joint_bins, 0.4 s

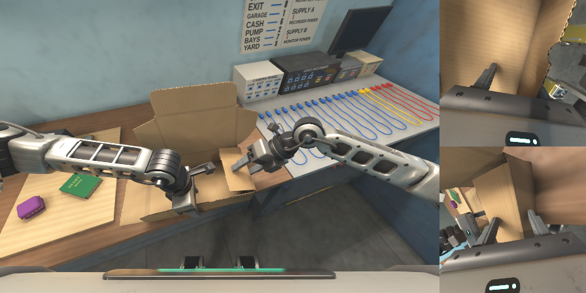R joints 42 51 -62 118 -98 62 44, 348 -76 81, -2 61 -79, 16 -78 -61, 63. L joints 67 40 -103 127 -120 68 13, 268 76 19, -3 -19 -98, -98 -19 7, 66. Torso joints 451. Base. Head 0 52. Camera 114 0 497, 62 0 -79, 0 -100 0

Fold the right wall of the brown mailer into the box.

148 103 108 136 80 170 175 117 128 128 128 128 128 128 128 154 128 128 128 128 128 128
